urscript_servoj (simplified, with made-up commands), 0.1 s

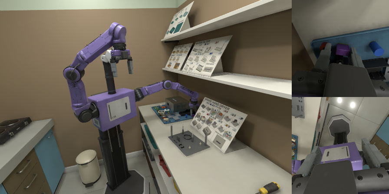R joints 170 8 51 60 59 -164 117, 351 -73 598, 0 0 -100, 0 -100 0, 94. L joints 124 57 -24 51 12 -68 -90, 369 746 38, 0 0 -100, -79 -62 0, 42. Torso joints 785. Base. Camera 975 -497 682, -70 65 -30, 70 71 -8
right: servoj([2.9587, 0.1352, 0.8973, 1.0514, 1.0334, -2.8583, 2.0488])
right: rq_move(0)
left: servoj([2.1722, 0.9956, -0.4170, 0.8848, 0.2032, -1.1806, -1.5621])
left: rq_move(141)
set_torso([0.785])
set_base([0.000, 0.000, 0.0000])

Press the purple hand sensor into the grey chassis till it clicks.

right: servoj([2.9575, 0.1327, 0.8964, 1.0490, 1.0355, -2.8597, 2.0496])
left: servoj([2.1507, 1.0009, -0.4005, 0.8737, 0.2049, -1.1764, -1.5660])
set_base([0.000, 0.000, 0.0001])
